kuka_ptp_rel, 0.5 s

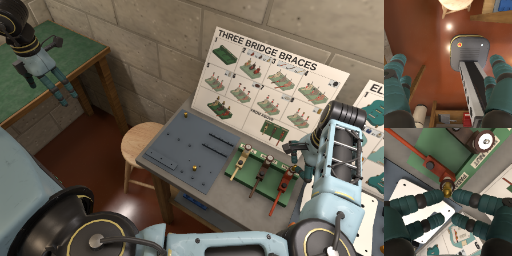R joints 74 62 -76 69 83 -87 -31, 526 -460 943, 0 0 -100, 80 60 0, 9, tips 19 -12 109, 19 13 109, -19 12 109, -19 -12 109. L joints -7 127 13 140 -62 65 -39, 318 249 1047, 0 0 -100, 0 -100 0, 112, tips 19 66 131, 19 -66 131, -19 -66 131, -19 66 131. Torso joints 731. Base. Camera 93 -344 1553, 51 29 -81, 52 -86 2

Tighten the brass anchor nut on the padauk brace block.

R: PTP_REL {A1 0.71, A2 -0.53, A3 -1.14, A4 2.54, A5 0.26, A6 0.20, A7 -57.34}
R: GRIP(9.5)
L: PTP_REL {A1 0.09, A2 -0.01, A3 0.04, A4 -0.01, A5 0.09, A6 0.09, A7 -0.03}
